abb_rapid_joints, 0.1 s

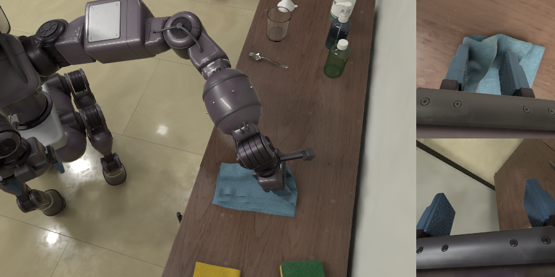R joints 135 35 -54 112 -83 112 -72, 587 75 956, 0 0 -100, 0 100 0, 94. L joints -38 125 71 67 -99 61 70, 842 612 823, 29 39 -87, 82 -58 2, 43. Torso joints 11. Camera 1108 295 1691, -48 20 -85, 47 88 -5
T_ROB_R: MoveAbsJ [134.7,34.6,-54.2,111.7,-83.2,112.4,-72.3], vmax, fine, tool0;
T_ROB_R: g_MoveTo 94.0;
T_ROB_L: MoveAbsJ [-38.3,125.4,70.6,67.4,-98.7,61.0,70.1], vmax, fine, tool0;
T_ROB_L: g_MoveTo 42.5;
Set_torso [11.0];

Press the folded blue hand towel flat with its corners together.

T_ROB_R: MoveAbsJ [134.8,34.5,-54.2,111.6,-83.2,112.5,-72.4], vmax, fine, tool0;
T_ROB_L: MoveAbsJ [-38.5,126.0,70.4,66.9,-98.5,60.5,70.3], vmax, fine, tool0;
T_ROB_L: g_MoveTo 64.2;
